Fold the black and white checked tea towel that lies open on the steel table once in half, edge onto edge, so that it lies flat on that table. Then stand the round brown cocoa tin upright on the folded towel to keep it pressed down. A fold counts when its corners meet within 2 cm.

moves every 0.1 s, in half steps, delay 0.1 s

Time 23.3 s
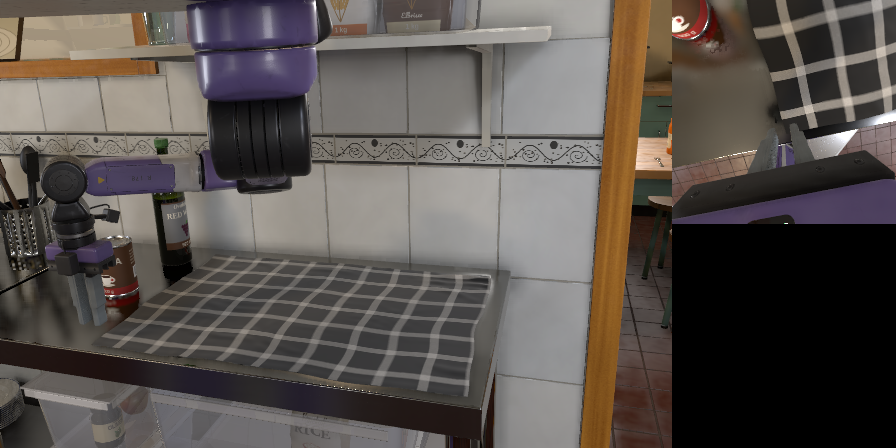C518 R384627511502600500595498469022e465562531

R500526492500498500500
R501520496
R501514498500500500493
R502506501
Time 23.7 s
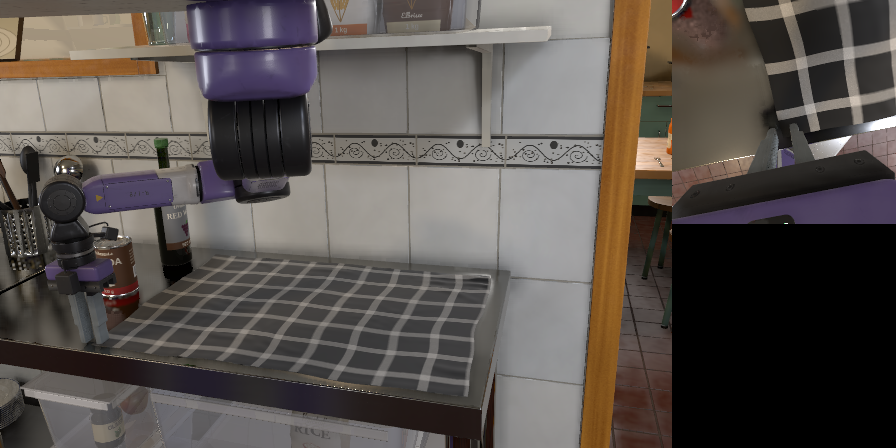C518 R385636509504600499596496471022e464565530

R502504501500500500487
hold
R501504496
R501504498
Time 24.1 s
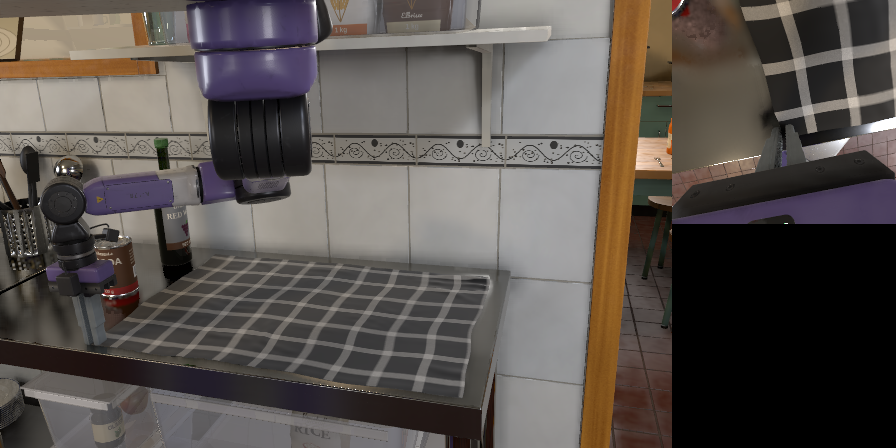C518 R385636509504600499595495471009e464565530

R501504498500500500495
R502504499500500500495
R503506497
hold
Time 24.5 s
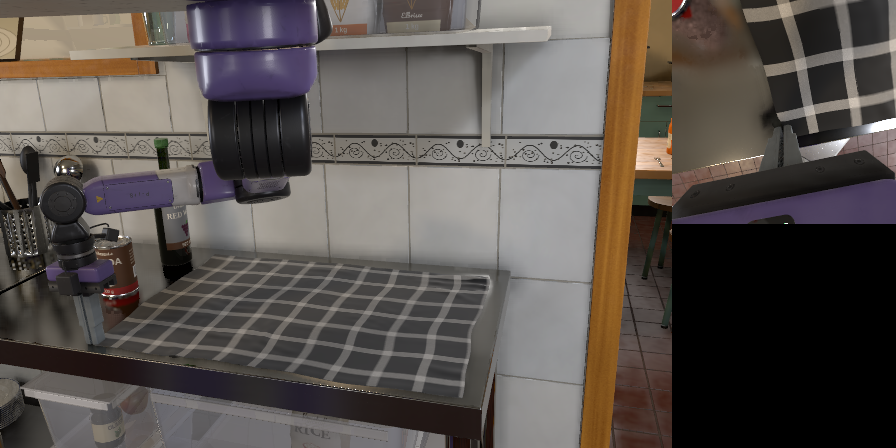C518 R384636509504600499595496471003e464565530

hold
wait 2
R513494497495500503500
R529482500490500508500
R548460505484500514500
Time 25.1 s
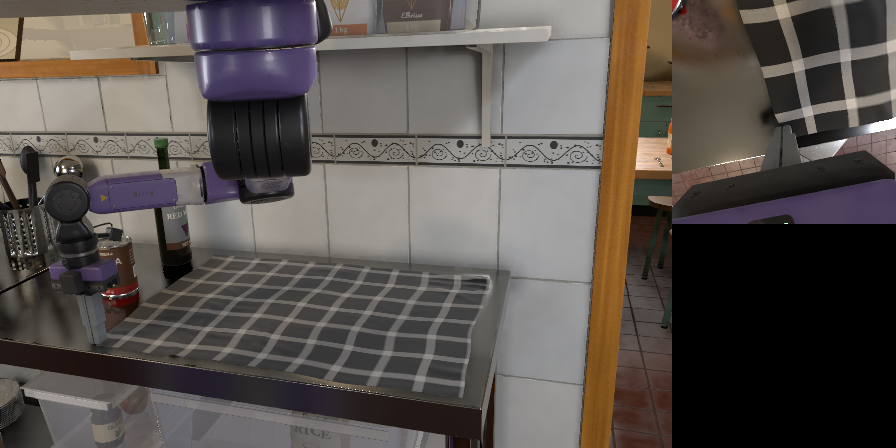C518 R387635509503600497596496471001e466565530

R565440505476498518500e615508498
R575432506472498519500
R577432506472498519500
R579434505472498519500
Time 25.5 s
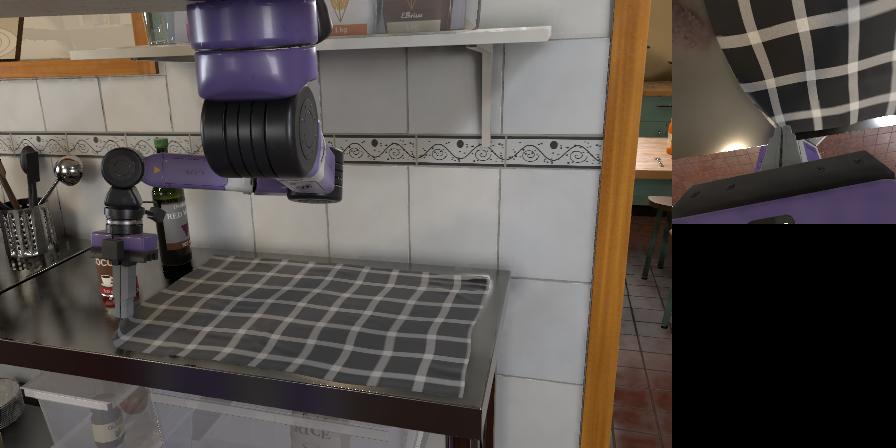C518 R401623511489597479596505471001e489567530

R584436502470498519500
R589438499473498517500e606516454
R592442496477498517500e595516449
R593450494480498513500e586510449
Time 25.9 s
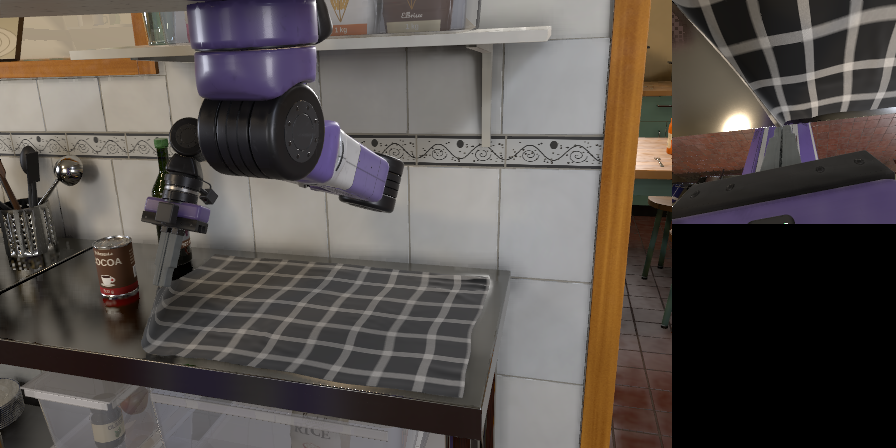C518 R420609512475588460595514471001e514569522

R595454493483500510500e581504447
R598458489483498508500e584484448
R601460488485498510500e583470446
R601460488485498510500e584460442
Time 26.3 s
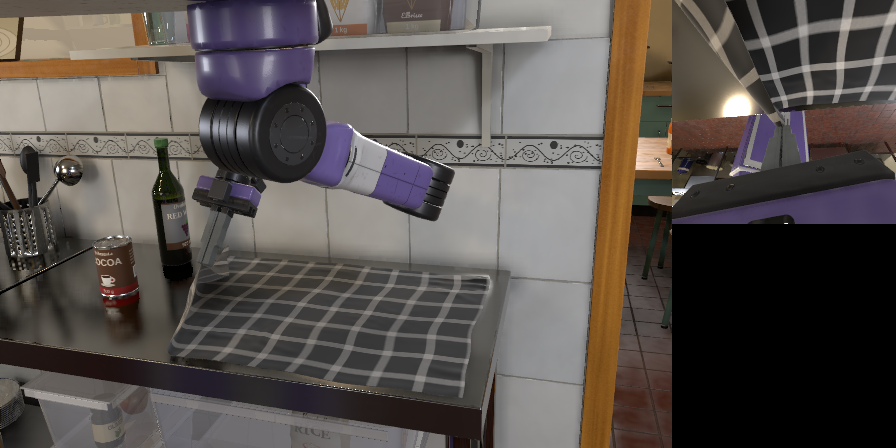C518 R441600510468580450593518469001e534569510

R601462488483498510500e576458442
R601464486483498508500e570456440
R600468481485498508500e565452437
R600474475487498509500e564436432
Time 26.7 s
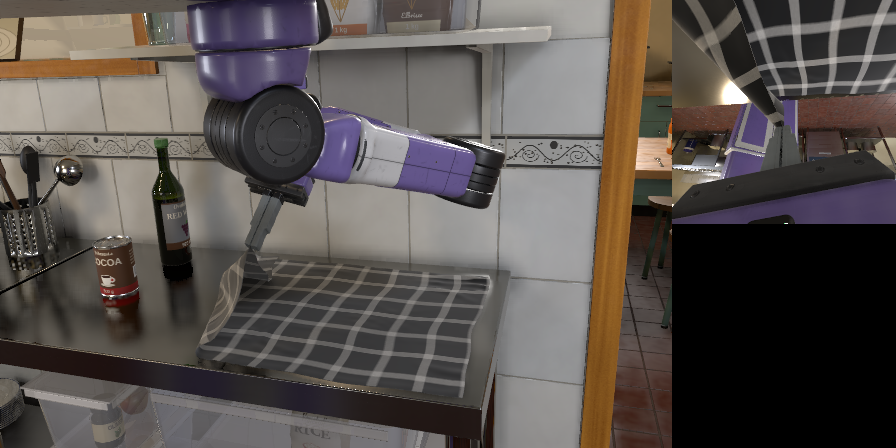C518 R461593508462572442592522467001e551561496

R600480469490498506500e560420431
R601486465e553424425
R599492463500500500500e545436419
R597498456502500499500e538442413
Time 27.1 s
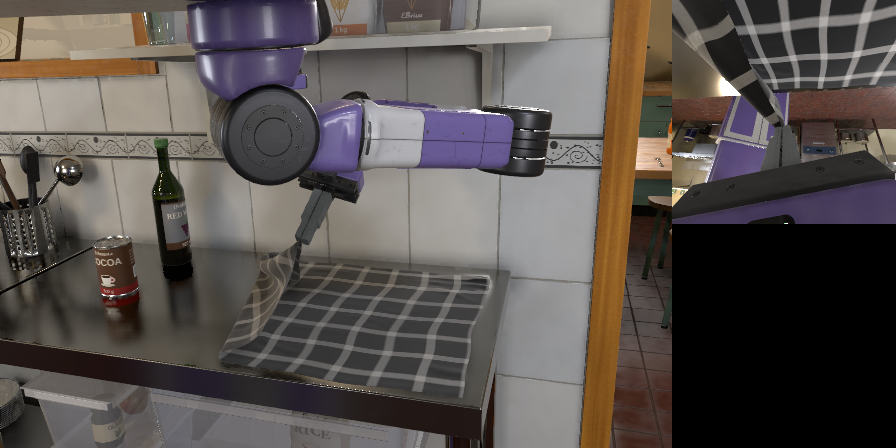C518 R486589501459566437591524466001e565545479

R594502451504500499500e530442411
R594504451504500499500e523434413
R594506451503500497500e514442417
R590512450505500497500e509444422
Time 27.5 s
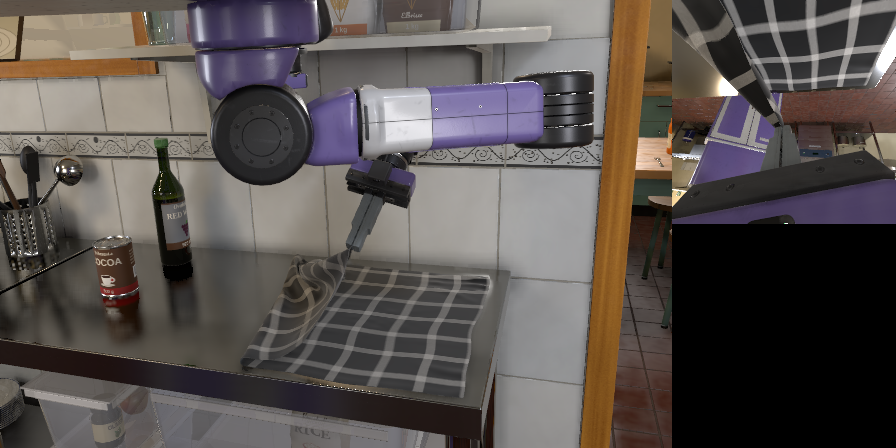C518 R504590492458568440591526466001e572532458

R584518448507500498500e505460414
R571540445514500493500
R552566444522502494500
R544570446525502492500
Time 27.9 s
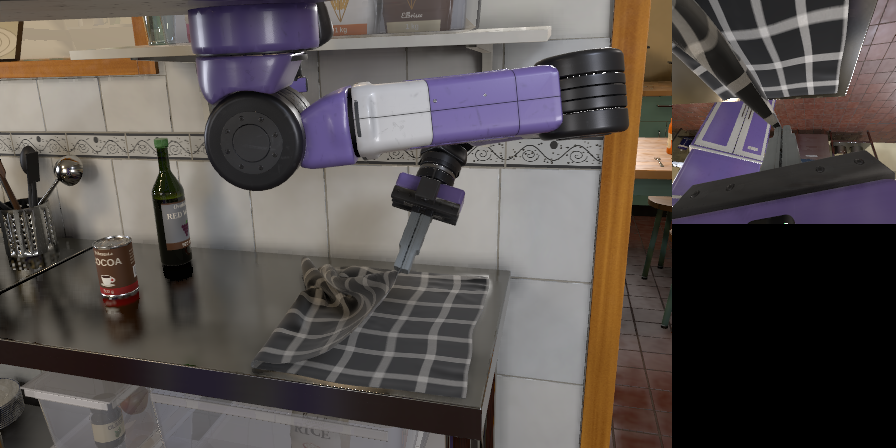C518 R525598479460574447591526468001e574526438

R541568449523502492500
R531550463518502495500
R519530474511502497500e488506451
R508514488
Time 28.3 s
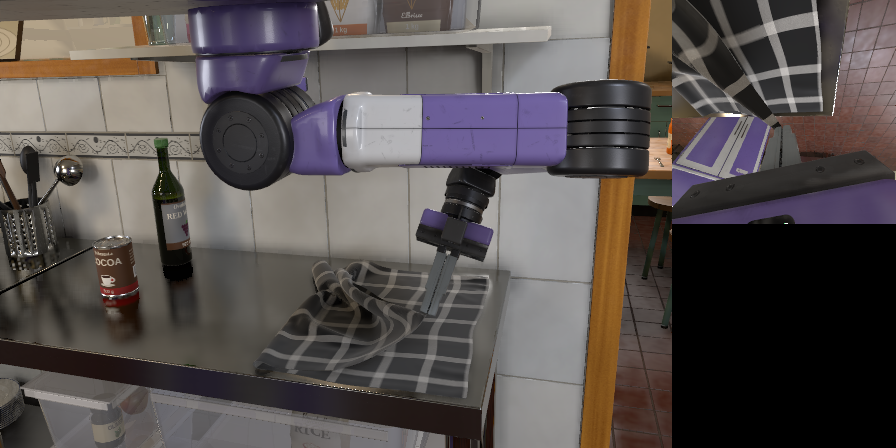C518 R532610470462583459591527470001e570532416

R501504496502500499500
hold
hold
hold
hold
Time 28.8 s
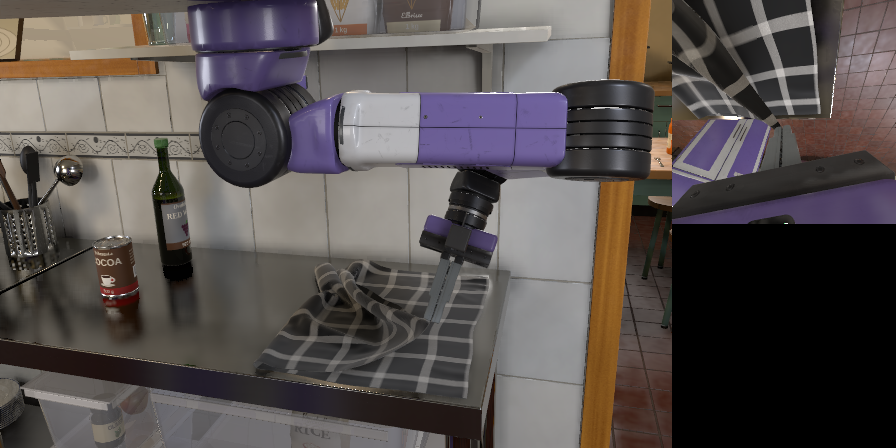C518 R533612468462584461591527470001e570532413

R498496501
R497496503
hold
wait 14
R499486498
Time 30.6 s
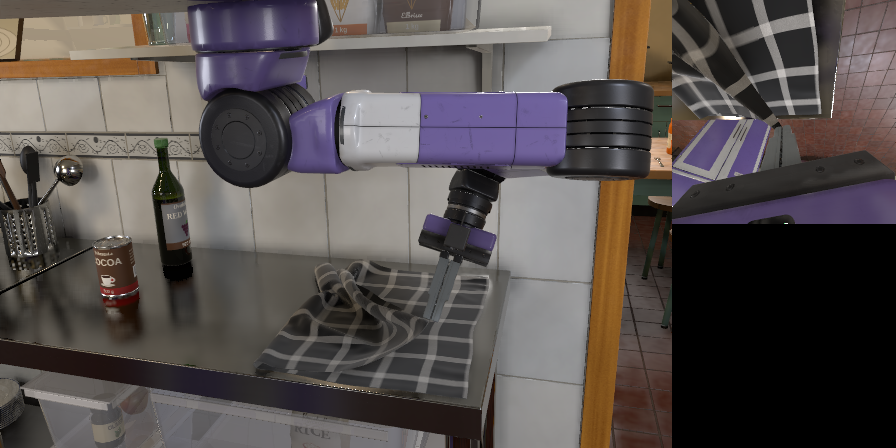C518 R533612468462584461591527470001e570532413

R502468494
R503444488
R504436485
R511488476
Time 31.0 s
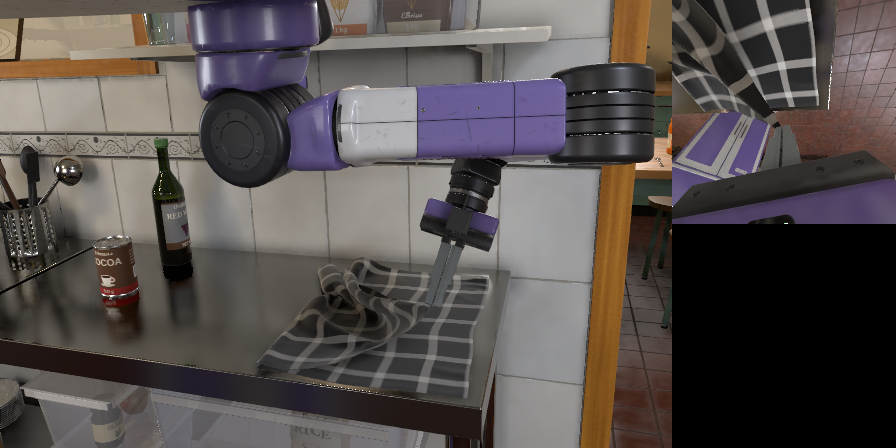C518 R534603467462584461592527470001e569528411

R518552472500500500500
R517580474503504495500
R512580480509508488500
R506560485509506488500
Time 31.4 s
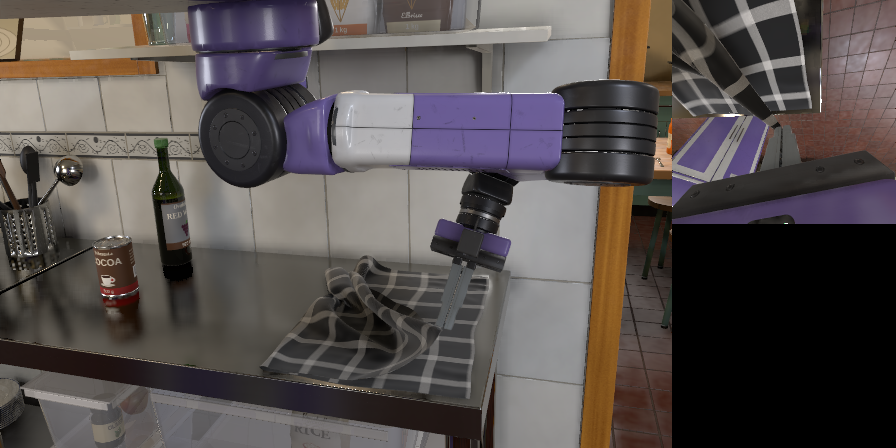C518 R537615461464586464592525469001e567531405

R504536493507504489500
R501514498
hold
hold
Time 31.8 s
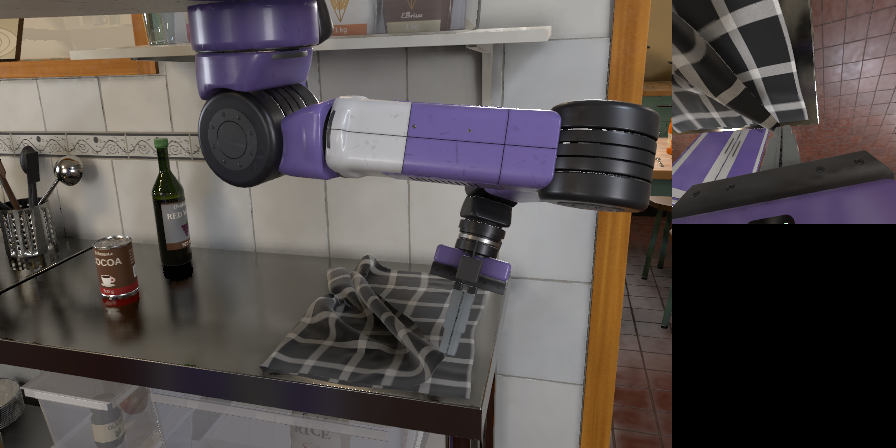C518 R538622460468589469592522467001e564536400

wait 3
R503510495502500499500
R507524489504500499500
R509536482504500499500
R510544478503500497500
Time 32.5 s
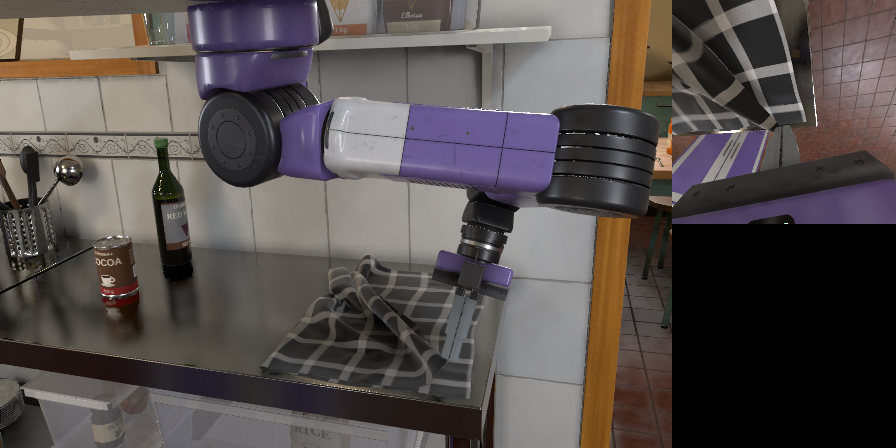C518 R539625458468590470592522468001e563537398

R507538483502500499500
R503524488500500500513
R502510492
R501502496
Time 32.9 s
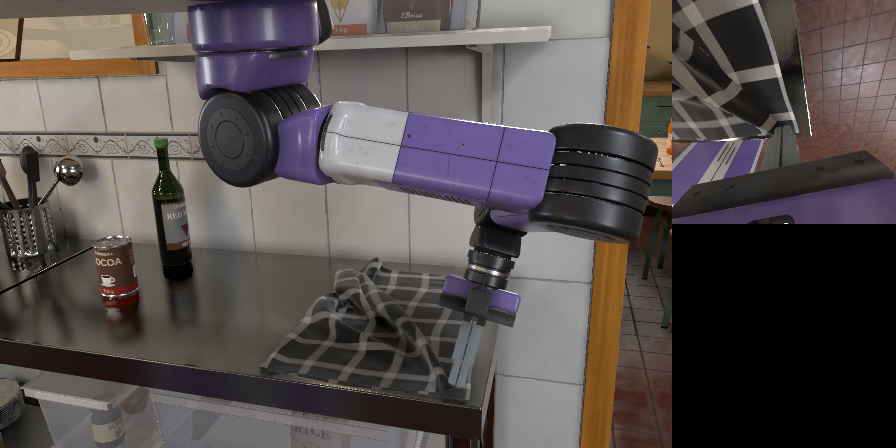C518 R540632455469591472592522468001e561541394

R501498498
R503498497
R511498490
R517498484
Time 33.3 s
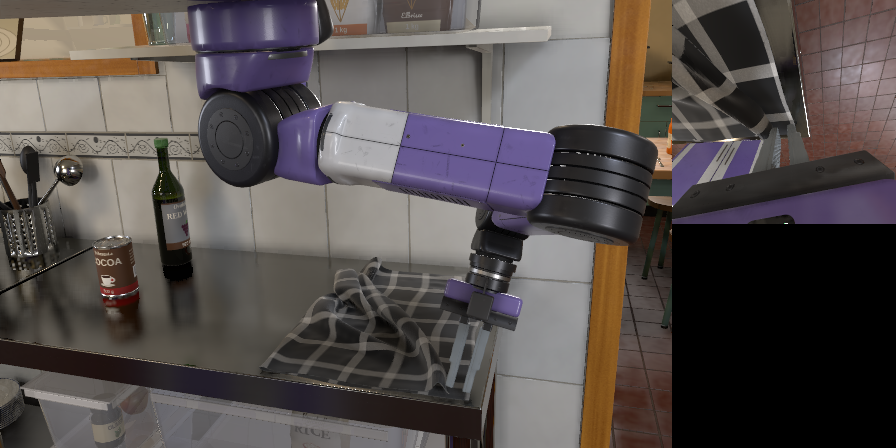C518 R541634454469591471592522468014e561541394

R522498479
R524492480
R518470488
R508450502
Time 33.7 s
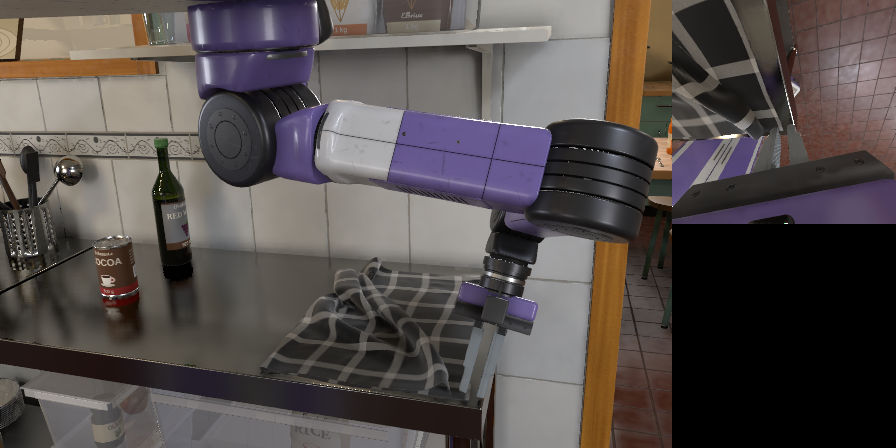C518 R546633450469591471592522468014e559539391

R495446528502496499500
R483452555507492498500
R474464580509490496500
R470474596509488496500
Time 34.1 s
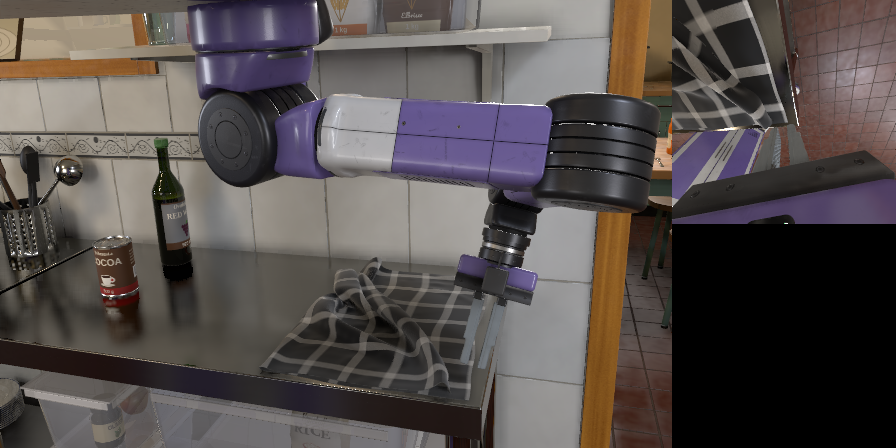C518 R546623456471592473593521471014e561533393

R466480603511488497500
R466480603511488497500
R469482601511488497500
R470484604512488495504
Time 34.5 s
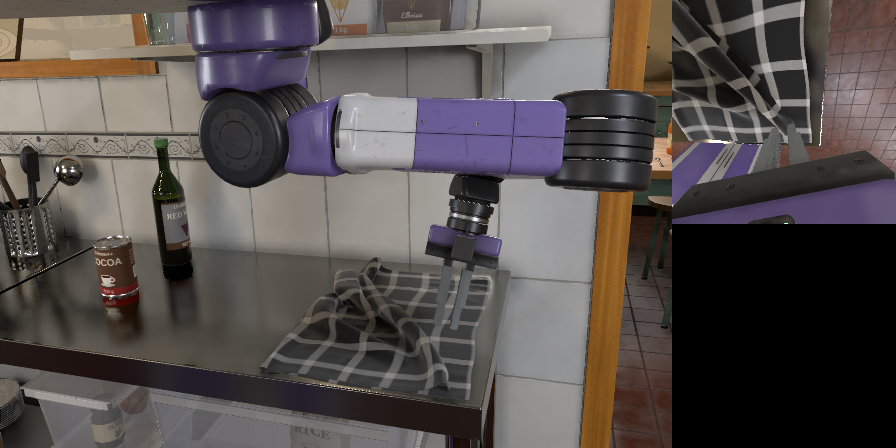C518 R540618475475594477596520480014e569534411

R470486604512486493500
R472488602513486491508
R474492605515486490500
R476494605515484490505
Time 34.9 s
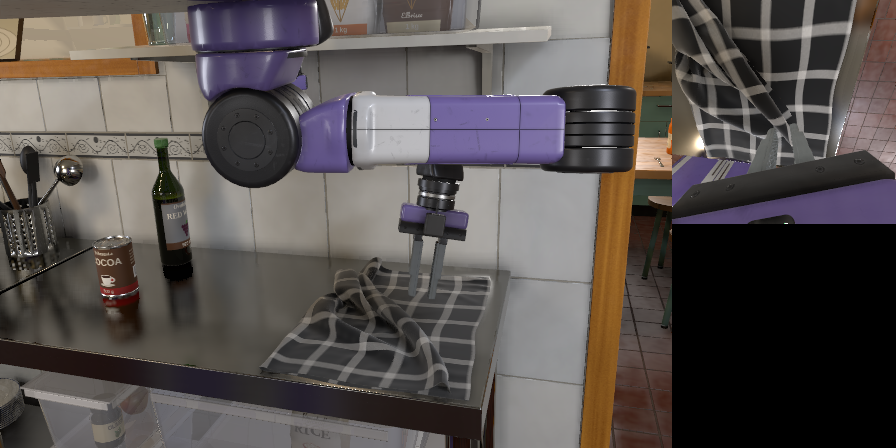C518 R533615501483597484599516494022e573534433

R476496605515484490500
R476496605514486487504
R478496604514486487500e485502595
R480496596513486489500e482506582
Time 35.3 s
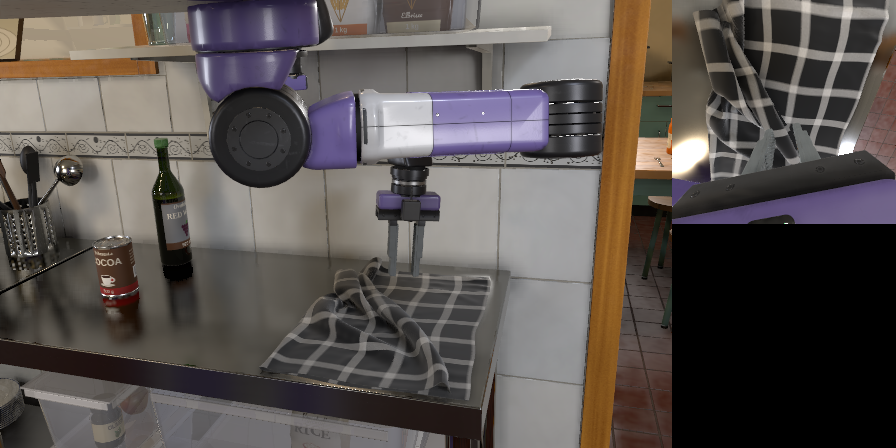C518 R527615525493599492600507506031e573534456

R485498572513488491500
R490498545508492494500
R495496519505498497500
R498496506502500499505
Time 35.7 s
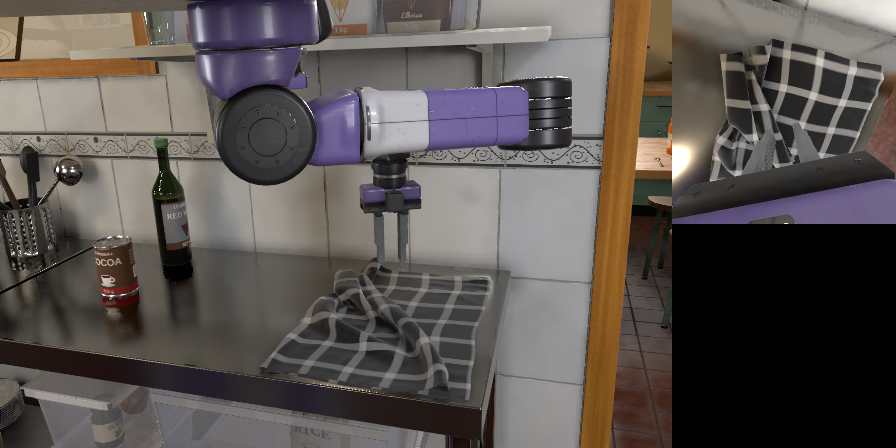C518 R524614541500600499599500516031e569535470

hold
hold
hold
R499498498500500500497
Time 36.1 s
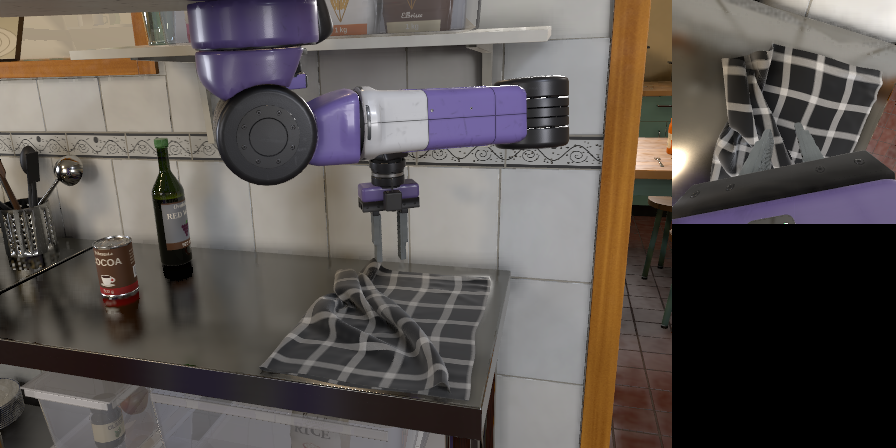C518 R524614542501600500599499516036e569535471

hold
hold
hold
hold
R501498496
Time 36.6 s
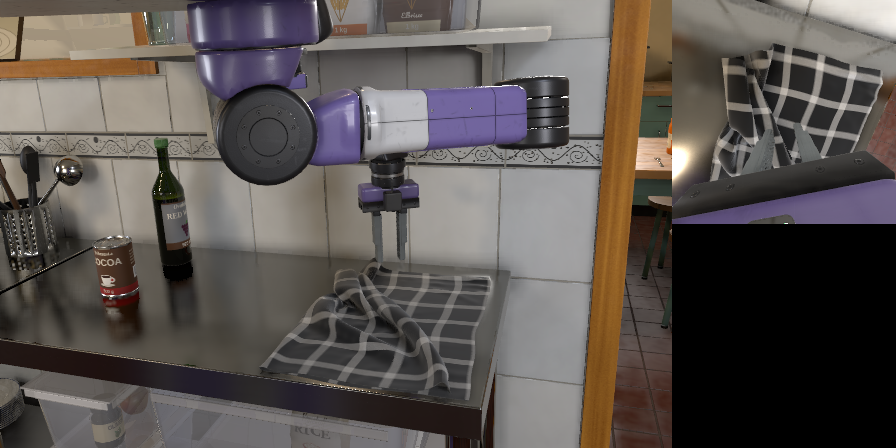C518 R523614542501600500599499516033e569535471

hold
hold
hold
R492506500500496500500
R483518502500490500497
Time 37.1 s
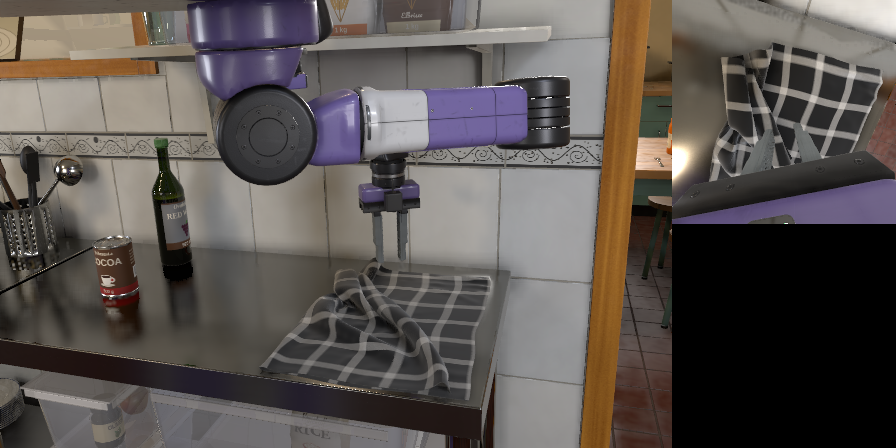C518 R524615542501600500599499516033e569535471

R472536503500484500507
R467550506500478500500
R474554505502484501500
R485552502502492501500
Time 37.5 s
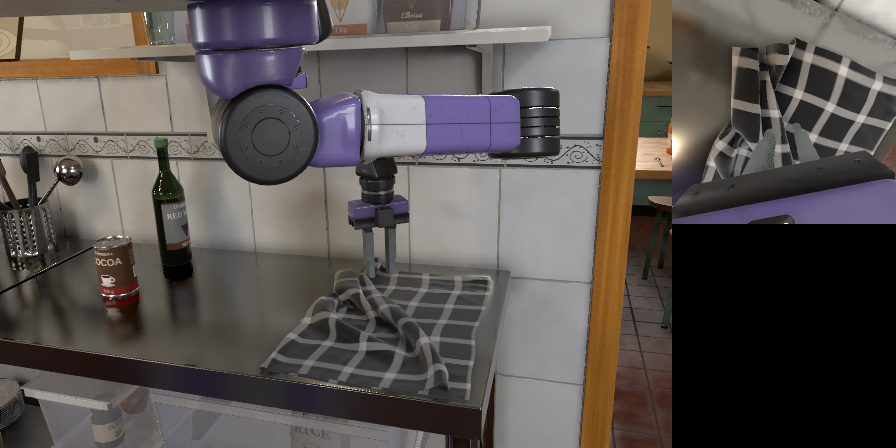C518 R518624543500600500596500529030e567539475

R494538500
R496524499
R499518498
R500514500500500500490
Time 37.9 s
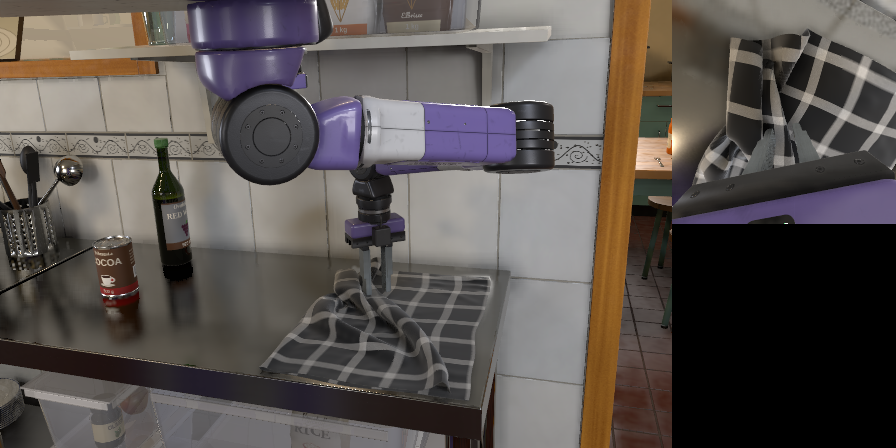C518 R516632543500600500595500531030e566544476

R500508500
R498500499500500500480
hold
R501498498500500500495
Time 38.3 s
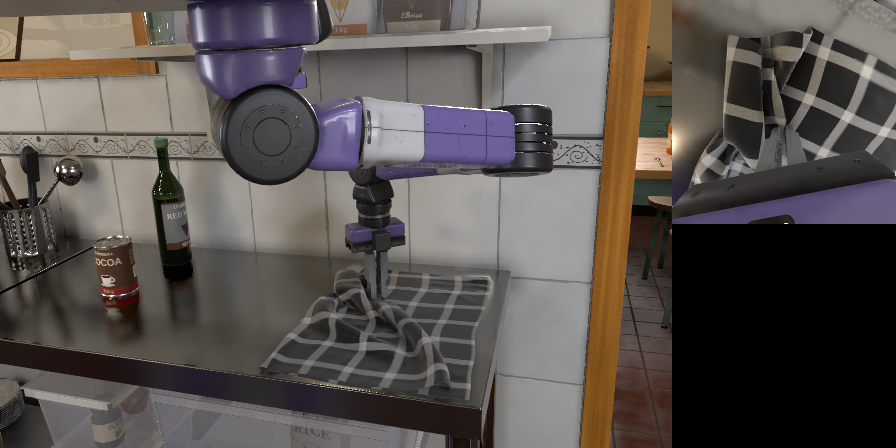C518 R516634543500600500595500531010e566546477

R501498498500500500495
R500498500
hold
R498498499
